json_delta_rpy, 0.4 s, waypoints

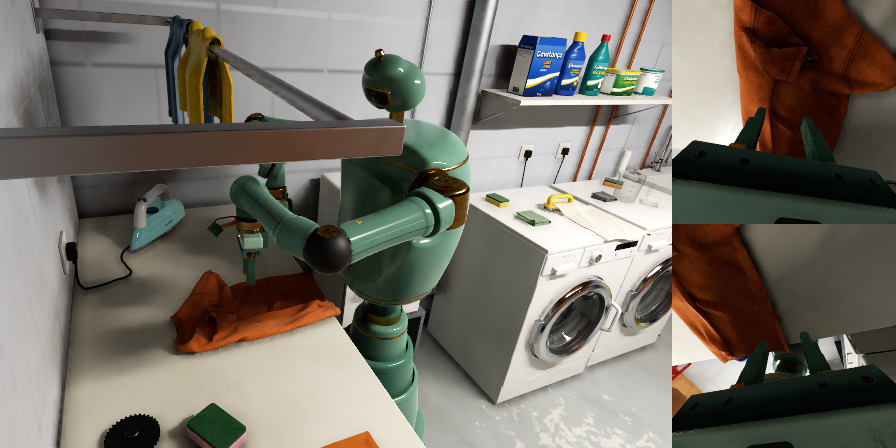R 309 -127 1014, -5 20 -98, -10 -98 -19, 45. L 441 41 1018, 3 9 -100, -12 -99 -10, 50. Base. Camera 686 967 1638, -41 -80 -44, -91 41 9

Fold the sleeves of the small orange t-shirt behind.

{"right": {"position": {"x": 74.5, "y": -50.9, "z": -1.0}, "rotation": {"roll": -8.2, "pitch": -2.4, "yaw": -6.9}}, "left": {"position": {"x": -90.7, "y": -11.4, "z": -0.1}, "rotation": {"roll": -2.1, "pitch": 2.6, "yaw": 3.6}, "grip": 0.43}, "base": {"forward": -0.1, "left": 0.1, "turn_left": 0.0}}
